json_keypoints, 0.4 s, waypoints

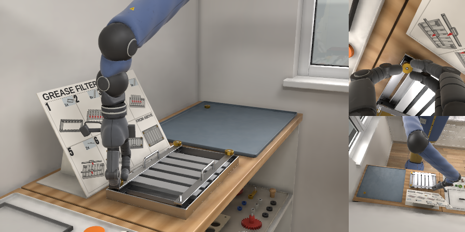R 695 287 46, 0 0 -100, 54 -84 0, 15, tips 0 -21 158, 15 16 161, -15 17 161. Base. Camera 56 973 488, 54 -80 -28, -83 -56 -1
{"arm": {"points": [694.5, 287.1, 165.7, 685.2, 301.7, 45.6, 704.3, 272.0, 45.7], "thumb": [0.0, -21.0, 158.2], "index": [15.2, 16.5, 160.8], "middle": [-15.2, 17.0, 160.9]}, "base": [0.0, 0.0, 0.000]}

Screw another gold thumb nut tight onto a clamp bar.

{"arm": {"points": [694.1, 287.1, 165.3, 696.8, 296.7, 45.3, 691.0, 277.0, 45.3], "thumb": [0.0, -14.1, 155.2], "index": [15.2, 10.6, 157.5], "middle": [-15.2, 9.2, 156.8]}}
